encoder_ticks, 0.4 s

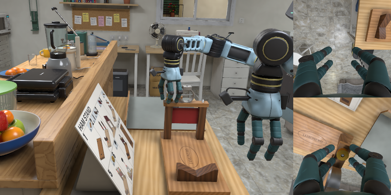R joints 105 15 -94 66 -77 95 -63, 547 -58 211, 0 0 -100, 41 -91 0, 33, tips 18 -24 131, 19 25 131, -19 24 131, -19 -24 132. L joints 128 82 -102 94 -82 115 -75, 401 469 281, 0 0 -100, 2 -100 0, 46, tips 19 31 131, 19 -31 131, -19 -31 131, -19 31 131. Torso joints 683. Base. Camera 646 1018 573, -1 -95 -32, -100 0 3
3239,2218,978,2804,1170,3131,1334,33,18,-24,131,19,25,131,-19,24,131,-19,-24,132,3507,2981,891,3121,1110,3360,1191,46,19,31,131,19,-31,131,-19,-31,131,-19,31,131,683,0,0,2048

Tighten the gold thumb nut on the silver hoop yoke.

3239,2217,978,2800,1171,3133,1330,22,18,-18,131,19,20,131,-19,18,131,-19,-21,132,3507,2980,891,3122,1110,3360,1192,46,19,31,131,19,-31,131,-19,-31,131,-19,31,131,683,0,0,2048
